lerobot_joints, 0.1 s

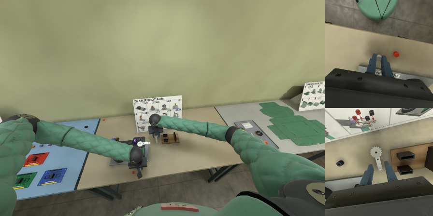R joints 45 30 -75 103 -130 89 67, 642 -31 50, 0 0 -100, 3 -100 0, 32. L joints 71 37 -125 126 47 -66 102, 422 104 25, 0 0 -100, 4 100 0, 15. Torso joints 930. Base. Camera 147 -11 844, 72 -10 -69, -14 -99 0
{"right_j1.pos": 44.8, "right_j2.pos": 30.1, "right_j3.pos": -74.6, "right_j4.pos": 103.5, "right_j5.pos": -129.9, "right_j6.pos": 89.4, "right_j7.pos": 66.7, "right_grip.pos": 29, "left_j1.pos": 71.4, "left_j2.pos": 36.7, "left_j3.pos": -124.6, "left_j4.pos": 126.0, "left_j5.pos": 47.1, "left_j6.pos": -66.0, "left_j7.pos": 101.7, "left_grip.pos": 13, "t1.pos": 930.0, "forward.pos": 0.0, "left.pos": 0.0, "turn_left.pos": 0.0}

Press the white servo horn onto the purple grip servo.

{"right_j1.pos": 44.8, "right_j2.pos": 30.2, "right_j3.pos": -74.6, "right_j4.pos": 103.6, "right_j5.pos": -129.9, "right_j6.pos": 89.5, "right_j7.pos": 66.7, "right_grip.pos": 29, "left_j1.pos": 74.1, "left_j2.pos": 37.7, "left_j3.pos": -123.9, "left_j4.pos": 129.3, "left_j5.pos": 49.5, "left_j6.pos": -67.7, "left_j7.pos": 101.9, "left_grip.pos": 0, "t1.pos": 928.8, "forward.pos": 0.0, "left.pos": 0.0, "turn_left.pos": 0.0}
